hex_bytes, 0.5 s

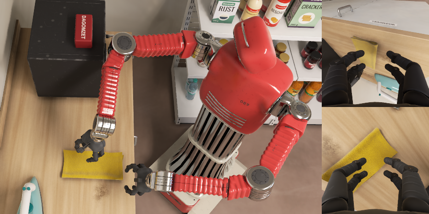R -126 1517 654, -30 95 -8, -75 -19 63, 40, tips 18 -28 147, 18 28 147, -18 28 147, -18 -28 146. L 63 1510 544, -48 82 31, 2 37 -93, 51, tips 18 33 147, 18 -33 146, -18 -33 147, -18 33 147. Camera 2513, 10 86 51, 99 -12 0

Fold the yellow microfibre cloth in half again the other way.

5E17D16E699A6F73FDAF180080080080080080080080080080080080095F8685CD80080080098C800800800800800800800800800800800800
